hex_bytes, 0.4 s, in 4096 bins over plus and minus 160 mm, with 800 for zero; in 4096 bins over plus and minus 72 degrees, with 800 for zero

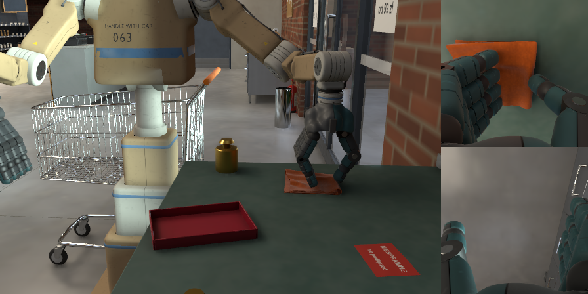R -578 324 962, 0 100 0, 100 0 -9, 156, tips 0 -96 181, 43 93 184, 14 93 184, -14 93 184, -43 93 184. L 263 365 1024, -1 100 1, 100 1 -10, 44, tips 0 36 180, 43 -34 184, 14 -34 184, -14 -34 184, -43 -34 184. Camera 401, 0 28 96, 100 1 0

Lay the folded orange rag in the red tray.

80080080080080080000080080080080080080080080080080080080080080080080580185D800800800B73800800800800800800800800800800800800800800800
